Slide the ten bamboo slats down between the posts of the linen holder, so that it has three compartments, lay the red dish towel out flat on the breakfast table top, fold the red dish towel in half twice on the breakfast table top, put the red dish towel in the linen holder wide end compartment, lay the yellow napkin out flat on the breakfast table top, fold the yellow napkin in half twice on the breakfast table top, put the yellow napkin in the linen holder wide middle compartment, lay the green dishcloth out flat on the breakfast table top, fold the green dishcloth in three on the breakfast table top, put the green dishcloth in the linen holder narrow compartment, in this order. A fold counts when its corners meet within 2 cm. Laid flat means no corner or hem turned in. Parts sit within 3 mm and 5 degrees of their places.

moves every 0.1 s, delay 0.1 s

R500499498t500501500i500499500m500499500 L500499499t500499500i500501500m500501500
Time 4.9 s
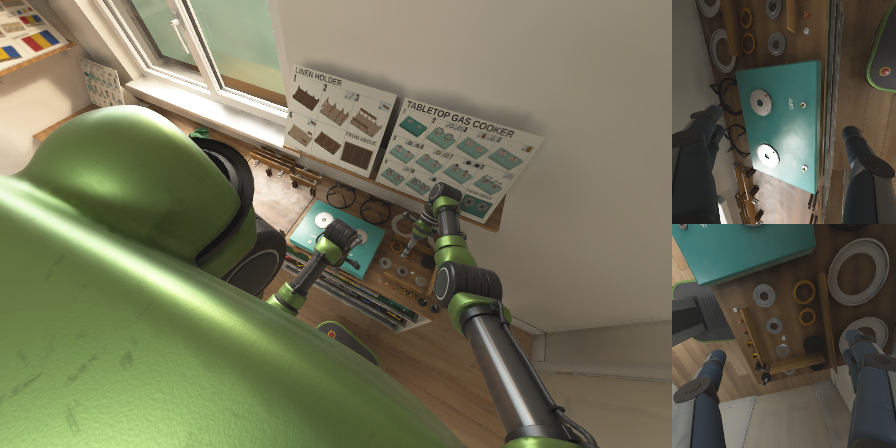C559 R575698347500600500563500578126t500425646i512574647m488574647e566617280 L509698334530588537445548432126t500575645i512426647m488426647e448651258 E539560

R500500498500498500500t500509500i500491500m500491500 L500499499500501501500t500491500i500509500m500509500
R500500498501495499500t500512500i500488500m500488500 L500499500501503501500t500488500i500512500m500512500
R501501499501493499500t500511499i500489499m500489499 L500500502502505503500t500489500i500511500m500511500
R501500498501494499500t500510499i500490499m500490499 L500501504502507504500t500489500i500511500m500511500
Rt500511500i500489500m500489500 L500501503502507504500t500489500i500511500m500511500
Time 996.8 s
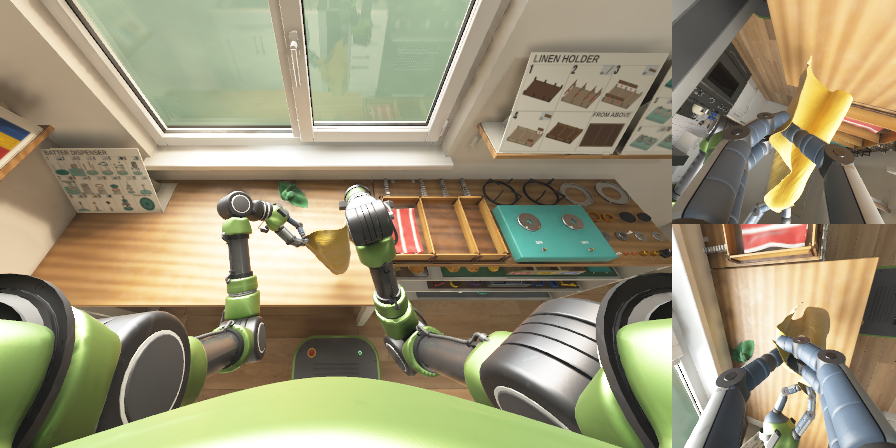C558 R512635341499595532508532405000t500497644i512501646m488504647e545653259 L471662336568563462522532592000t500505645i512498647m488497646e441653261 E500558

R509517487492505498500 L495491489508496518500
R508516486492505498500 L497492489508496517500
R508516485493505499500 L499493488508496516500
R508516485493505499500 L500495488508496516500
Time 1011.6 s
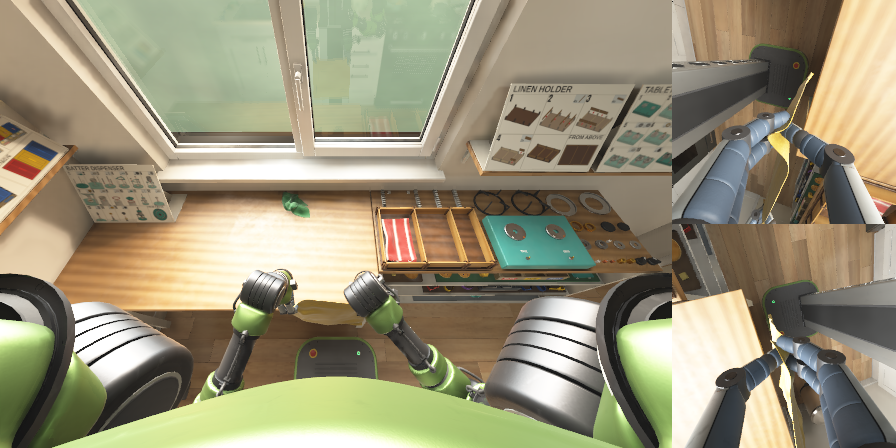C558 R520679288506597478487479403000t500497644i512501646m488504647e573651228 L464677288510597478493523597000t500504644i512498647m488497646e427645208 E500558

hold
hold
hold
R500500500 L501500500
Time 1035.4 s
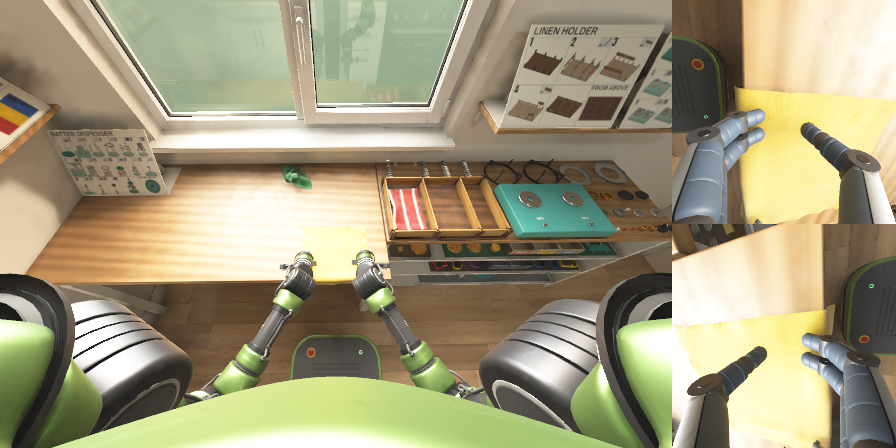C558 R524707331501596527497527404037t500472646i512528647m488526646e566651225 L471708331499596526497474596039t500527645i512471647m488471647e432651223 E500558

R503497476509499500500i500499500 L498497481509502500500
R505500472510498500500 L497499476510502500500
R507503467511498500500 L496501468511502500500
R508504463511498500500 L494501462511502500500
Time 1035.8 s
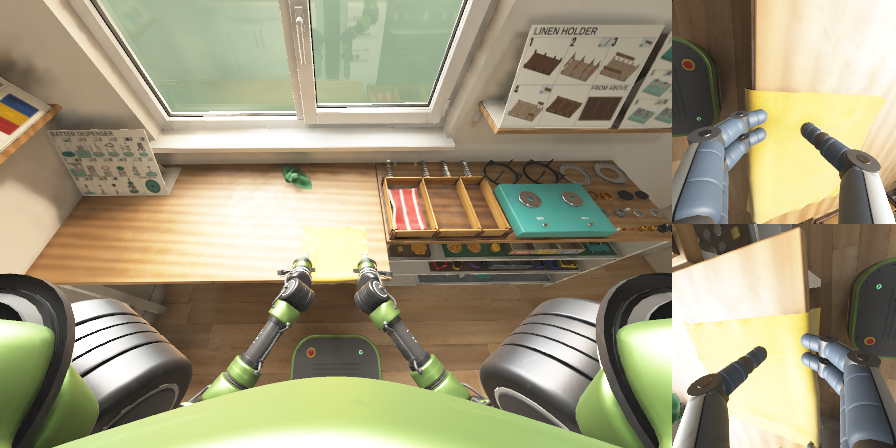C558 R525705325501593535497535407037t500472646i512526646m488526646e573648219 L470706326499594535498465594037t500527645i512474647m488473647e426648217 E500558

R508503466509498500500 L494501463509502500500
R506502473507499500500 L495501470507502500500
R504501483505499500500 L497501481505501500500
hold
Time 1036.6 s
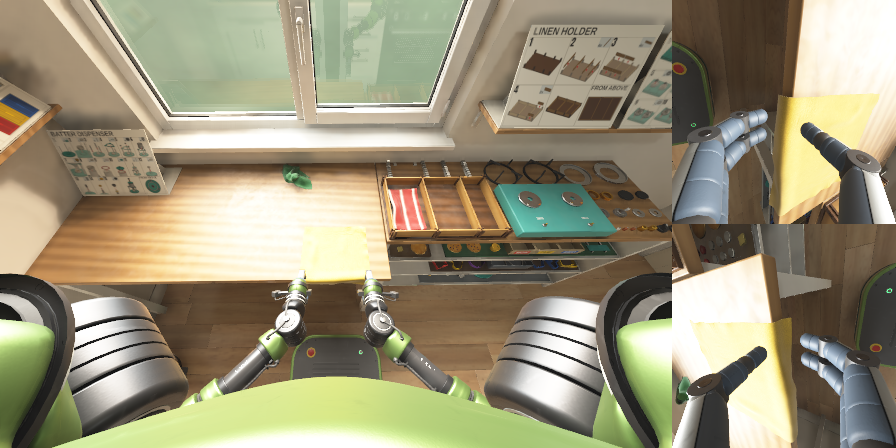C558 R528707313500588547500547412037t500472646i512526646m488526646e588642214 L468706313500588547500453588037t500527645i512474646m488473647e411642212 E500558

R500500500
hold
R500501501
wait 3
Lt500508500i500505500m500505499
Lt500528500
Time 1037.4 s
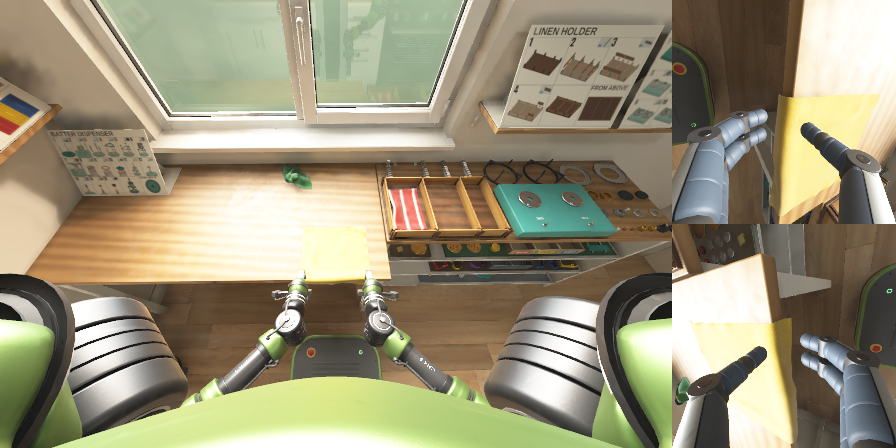C558 R528707313500588547500547412037t500472646i512526646m488526646e587642214 L468706313500588547500453588037t500527645i512474646m488473647e411642212 E500558

Lt500523502
Lt500524500m500502500
Lt500523497
Lt500522495
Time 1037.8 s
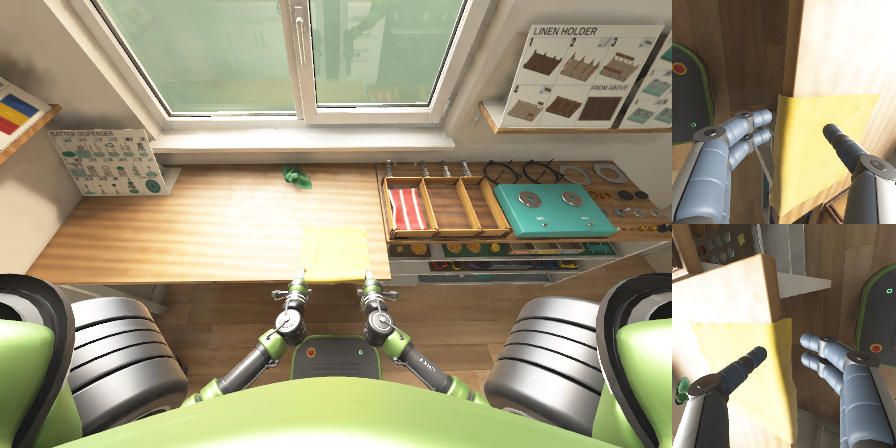C558 R528707313500588547500547412037t500472646i512526646m488526646e587642214 L468706313500588547500453588061t500556647i512478646m488478646e411642212 E500558

Lt500519495
Lt500514496
Lt500511497
Lt500510496
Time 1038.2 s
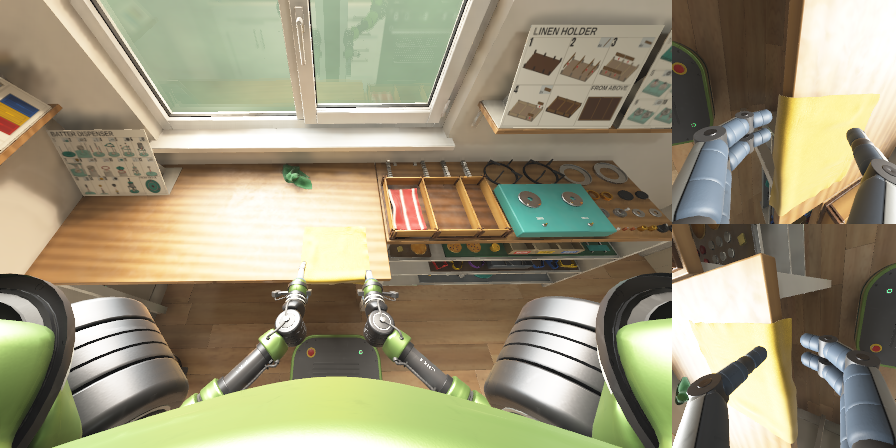C558 R528707313500588547500547412037t500472646i512526646m488526646e587642214 L468706313500588547500453588084t500580641i512478646m488478646e411642212 E500558

Lt500510496
Lt500510495
Lt500509494
Lt500506496
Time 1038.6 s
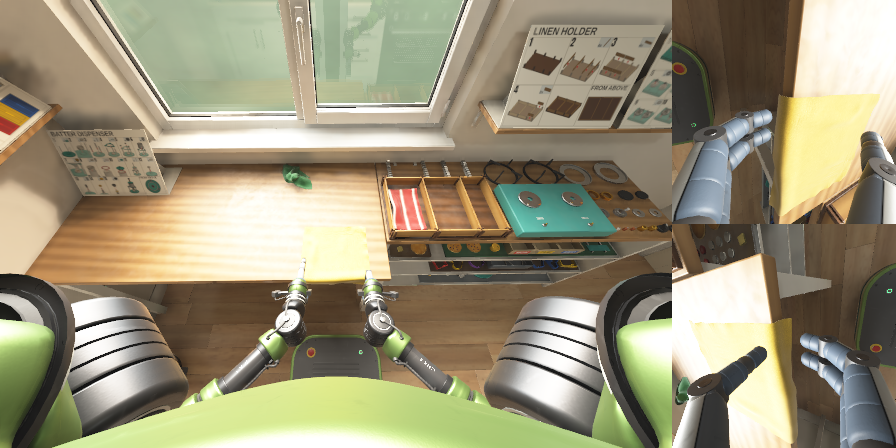C558 R528707313500588547500547412037t500472646i512526646m488526646e587642214 L468706313500588547500453588097t500593636i512478646m488478646e411642212 E500558

Rt500479500i500495500m500495500
Rt500469500
Rt500474501
Rt500476497
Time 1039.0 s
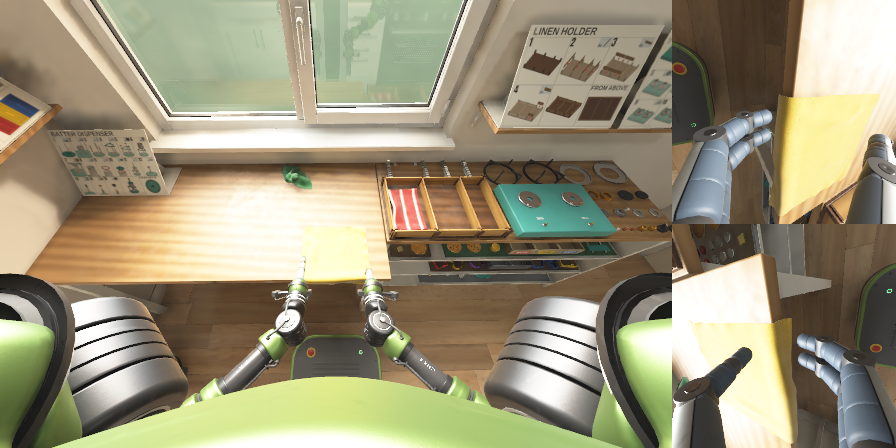C558 R528707313500588547500547412055t500450646i512522646m488522646e587642214 L468706313500588547500453588102t500597632i512478646m488478646e411642212 E500558

Rt500479496
Rt500481496
Rt500486496
Rt500488496
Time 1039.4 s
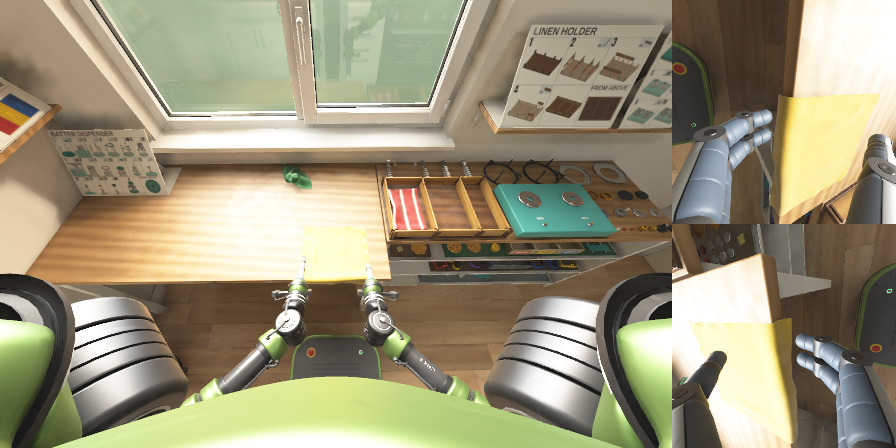C558 R528707313500588547500547412079t500425643i512521646m488521646e587642214 L468706313500588547500453588102t500597632i512478646m488478646e411642212 E500558

Rt500488495
Rt500490496
Rt500491495
Rt500491495
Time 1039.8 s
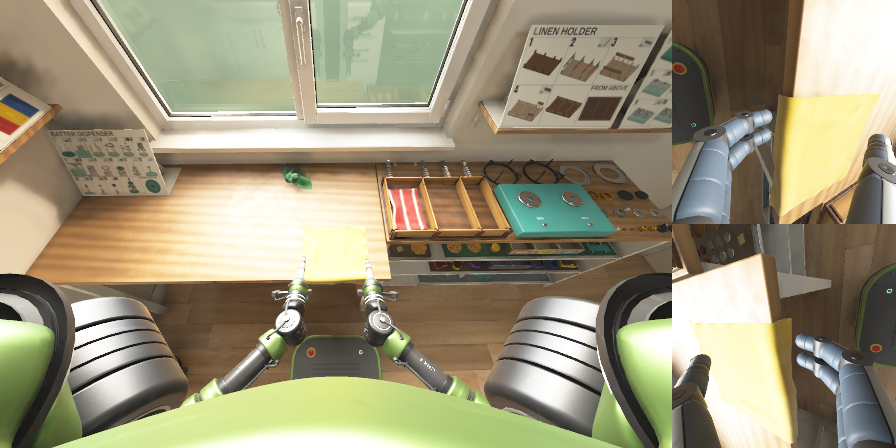C558 R528707313500588547500547412093t500411637i512521646m488521646e587642214 L468706313500588547500453588102t500597632i512478646m488478646e411642212 E500558

hold
hold
R499507499501500500500t500499499 L499508499501500500500
R499514498502500500500 L499515498502500500500
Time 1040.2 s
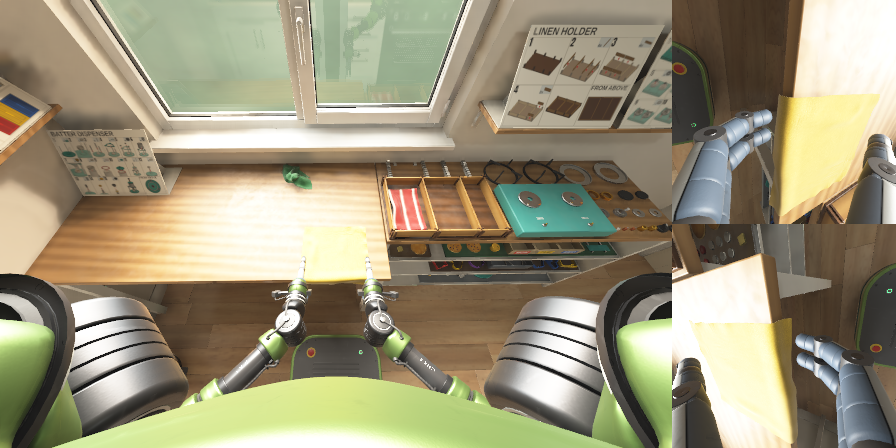C558 R528707313500588547500547412101t500403633i512521646m488521646e587642214 L468706313500588547500453588102t500597632i512478646m488478646e411642212 E500558

R499521498503500500500 L500521498503500500500
R500524498504500500500 L501523498504500500500
R500525498504500500500 L501523499505500500500
R500524498504500500500 L500522500
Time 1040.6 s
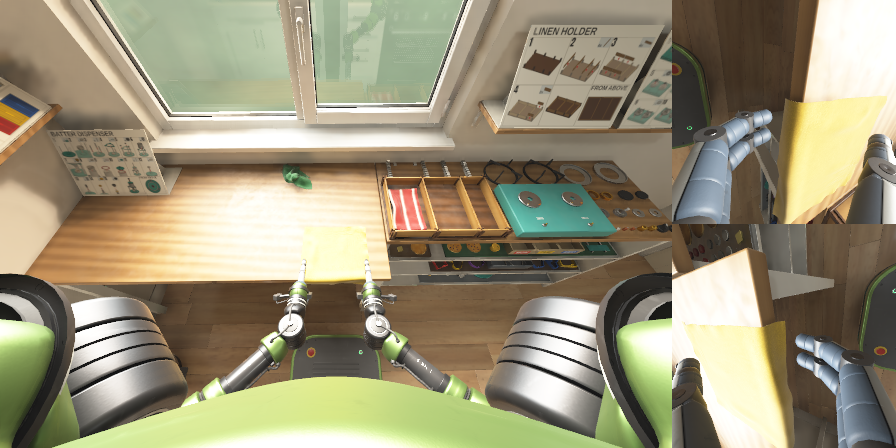C558 R527712313500587550500550413101t500403632i512521646m488521646e588643216 L468712313500587549500451587102t500597632i512478646m488478646e410642213 E500558

R499517499503500500500 L500516500503500500500
hold
hold
hold
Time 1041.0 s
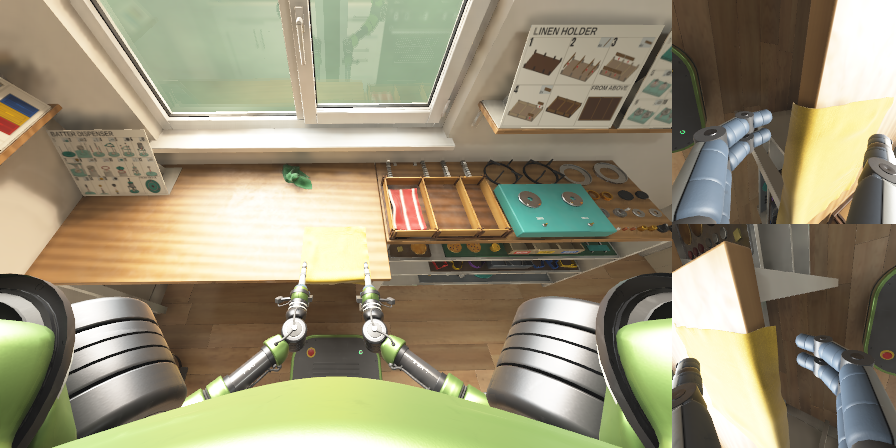C558 R527718313500585553500553415101t500403632i512521646m488521646e587644218 L468718313500585553500447585102t500597632i512478646m488478646e411643215 E500558

R500500499
hold
R501502500 L500502500
R501505501 L499505501
R502509504501500500500 L499509503501500500500
R503512507 L499511507
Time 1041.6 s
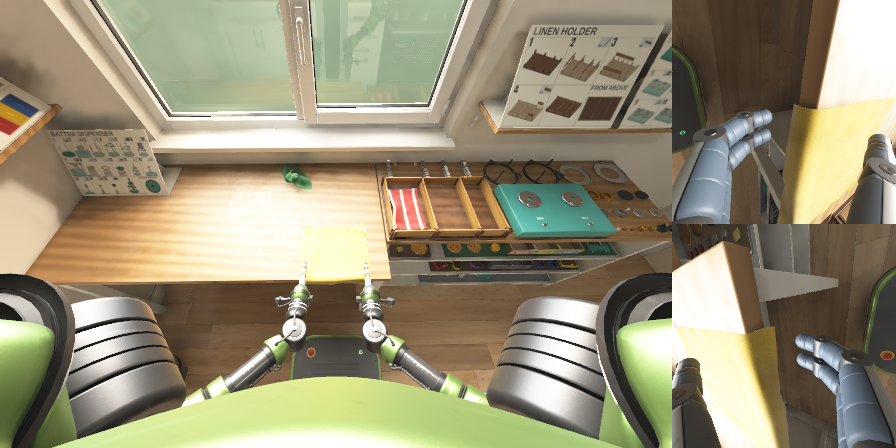C558 R527719313500585553500553415101t500403632i512521646m488521646e587644218 L468718313500585553500447585102t500597632i512478646m488478646e411643215 E500558

R504512510 L500511510502500500500
R504509513501500500500 L500508513
R503505516 L500505516
R501502518 L500502518
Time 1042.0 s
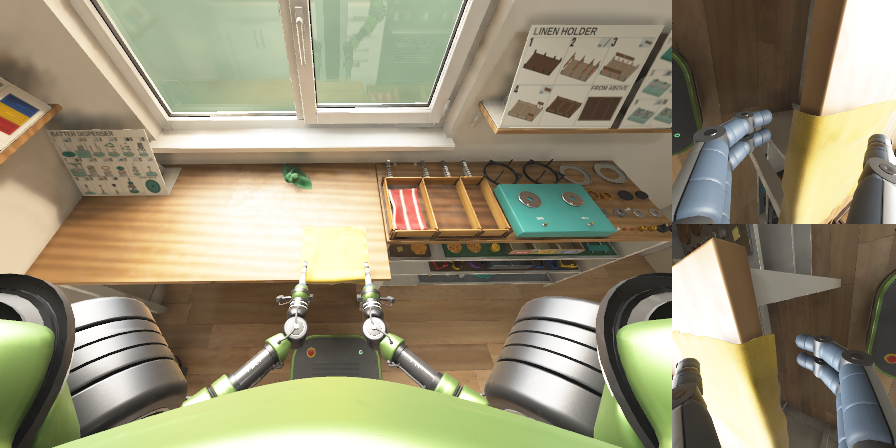C558 R528722315500584554500554416101t500403632i512521646m488521646e583645218 L468722316500584554500446584102t500597632i512478646m488478646e414645216 E500558

R500500518 L500500518
R500500517 L500500516
R500497513 L500498512
R500494507 L500494506
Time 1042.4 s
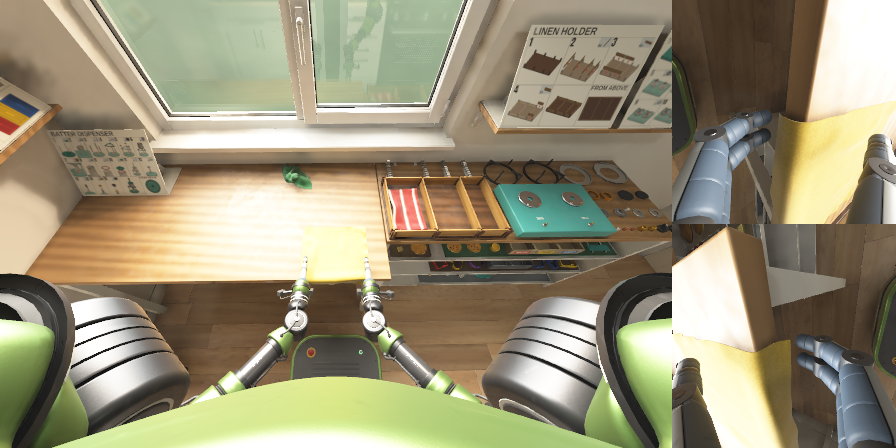C558 R529723321500584554500554416101t500403632i512521646m488521646e578647217 L468722321500584554500446584102t500597632i512478646m488478646e419646216 E500558

R499490499 L500491500
R499488492 L500488494
R499486488 L500486492
R499484487 L500484491
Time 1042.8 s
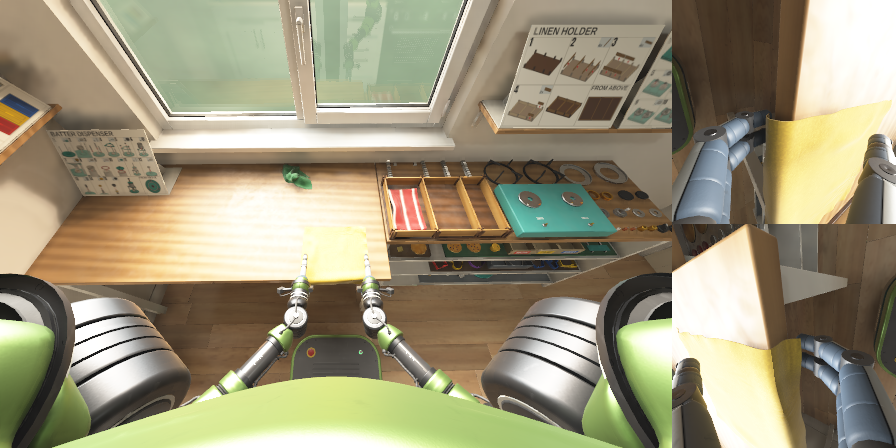C558 R528721322500584554500554416101t500403632i512521646m488521646e578647217 L468720322500584554500446584102t500597632i512478646m488478646e420646215 E500558

R500482490 L500484492
R500482493 L500485494
R501485498 L500488498
R501490503 L499492503
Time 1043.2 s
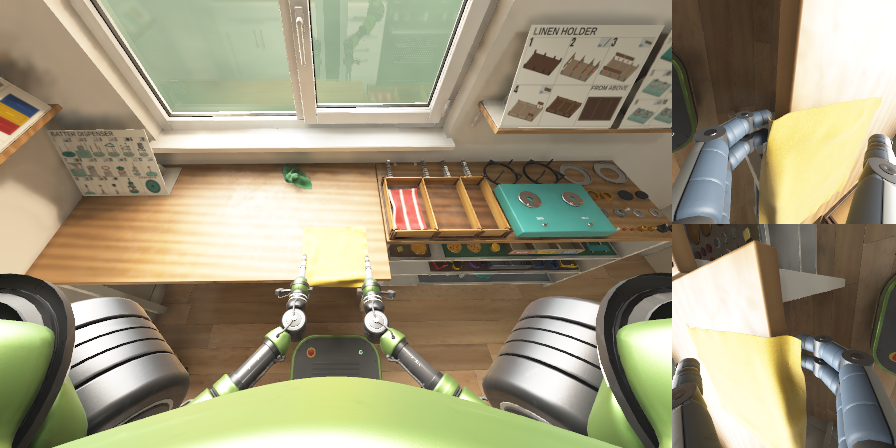C558 R528715319500584554500554416101t500403632i512521646m488521646e582645215 L468715320500584554500446584102t500597632i512478646m488478646e416645214 E500558

R501495506 L499495506
R501497507 L499498508
R500498506 L500499507
hold
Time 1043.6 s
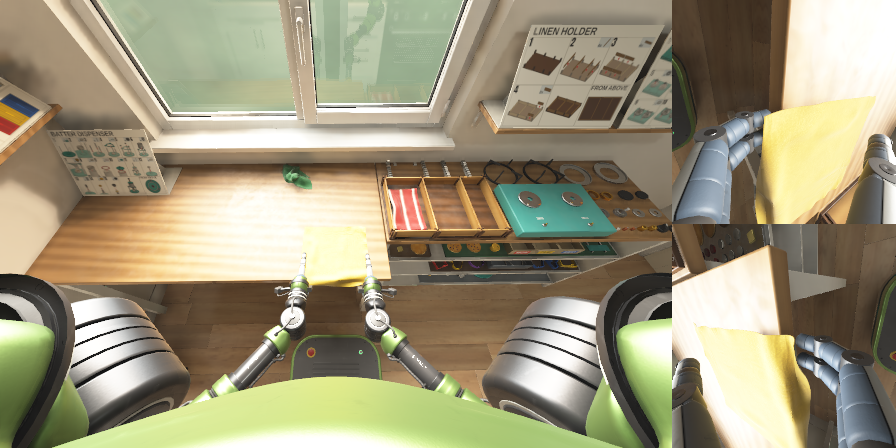C558 R529713320500584554500554416101t500403632i512521646m488521646e582645215 L468713321500584554500446584102t500597632i512478646m488478646e417645213 E500558

hold
hold
hold
R500500498 L500500498
R500501496 L500500495
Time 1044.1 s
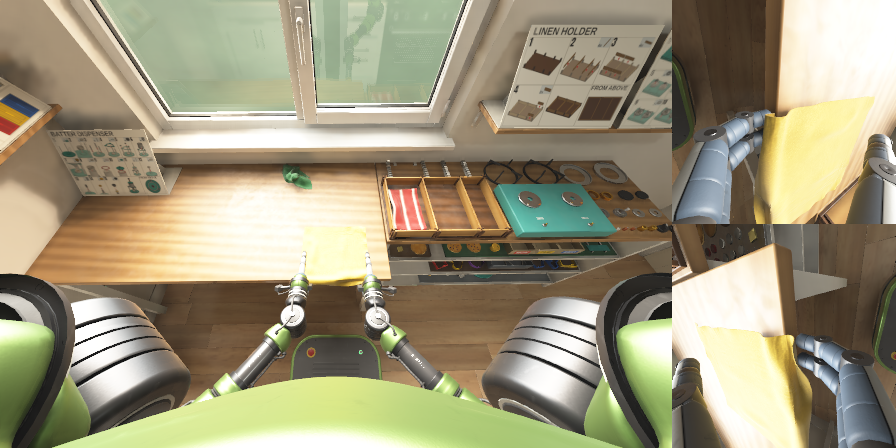C558 R528713321500584554500554416101t500403632i512521646m488521646e581645215 L468713322500584554500446584102t500597632i512478646m488478646e418645213 E500558

R500503493 L500501491
R499505490 L499502488
R499508487 L499506486
R499510487 L500510486
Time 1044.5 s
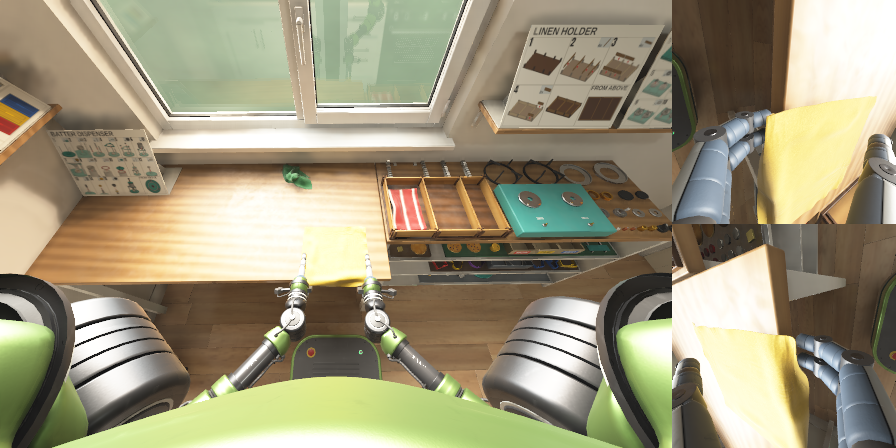C558 R528714319500584554500554416101t500403632i512521646m488521646e582644215 L468714319500584554500446584102t500597632i512478646m488478646e416645213 E500558

R499514489 L500514488
R500517492 L501517491
R500520496 L500519495
R500521499 L501520499
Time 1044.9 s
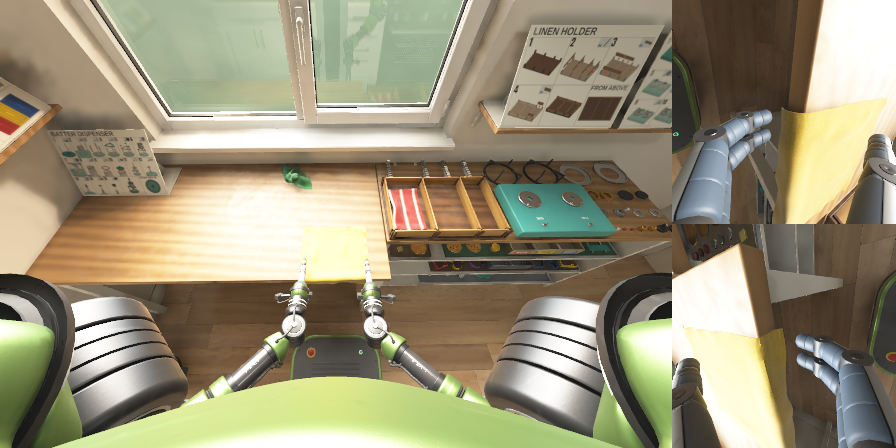C558 R528718315500584554500554416101t500403632i512521646m488521646e585644217 L468718316500584554500446584102t500597632i512478646m488478646e413644214 E500558

R500519501 L500518501
R500515502 L500514503
R500509502 L500509502
hold
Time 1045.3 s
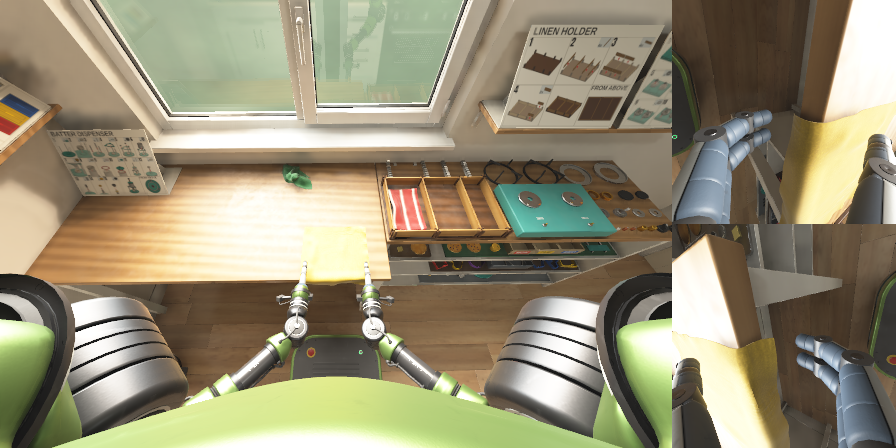C558 R528723316500584554500554416101t500403632i512521646m488521646e583645218 L468723316500584554500446584102t500597632i512478646m488478646e415645216 E500558

hold
hold
hold
hold
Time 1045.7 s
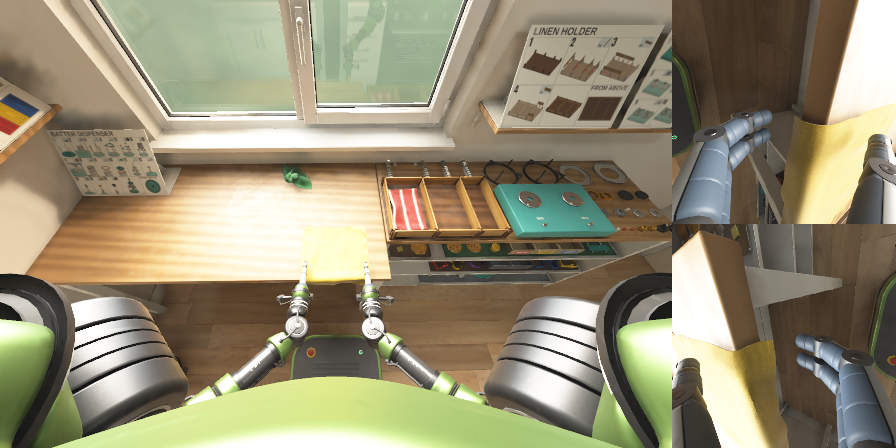C558 R528725316500584554500554416101t500403632i512521646m488521646e582646219 L468724316500584554500446584102t500597632i512478646m488478646e416645216 E500558

hold
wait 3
R500503501 L500503502
R500507503 L500506505
R500511505 L500510507
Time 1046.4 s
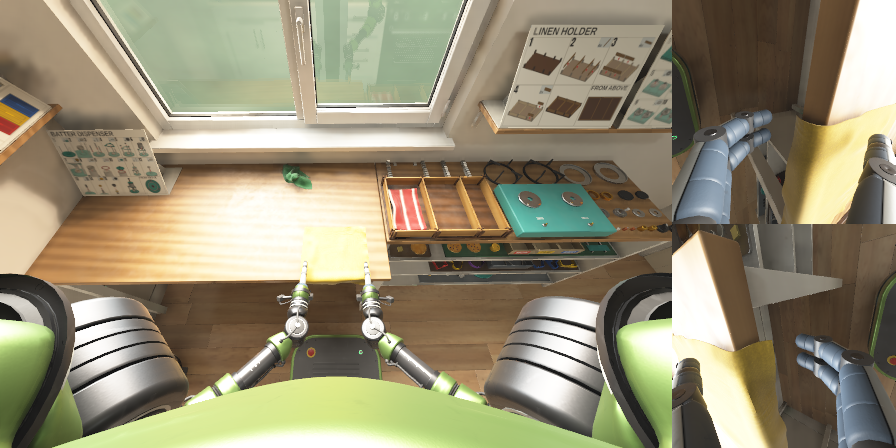C558 R528725316500584554500554416101t500403632i512521646m488521646e582646219 L468725317500584554500446584102t500597632i512478646m488478646e416646216 E500558

R500512506 L500512506
R500509503 L500511502
R500504499 L500507497
R500501495 L500503493
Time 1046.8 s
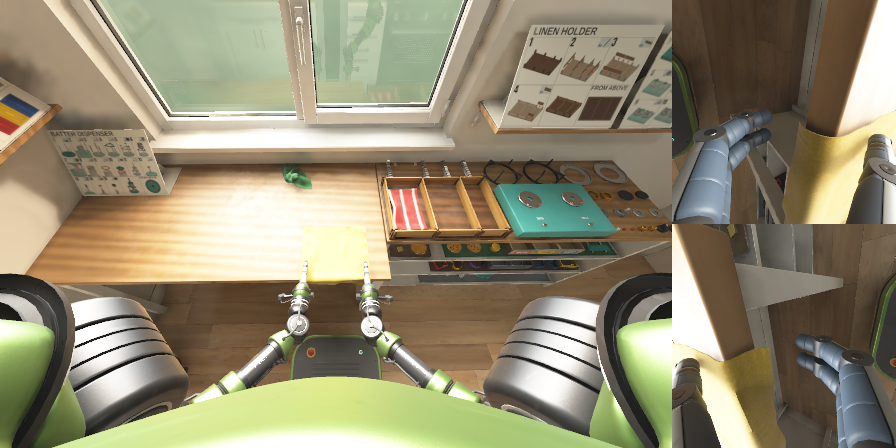C558 R528728318500584555500555416102t500402632i512521646m488521646e580647219 L468728318500584554500446584102t500597632i512478646m488478646e419647217 E500558

R501499494 L500501491
R500497496 L500497493
R500494499 L500494497
R499492501 L500492500
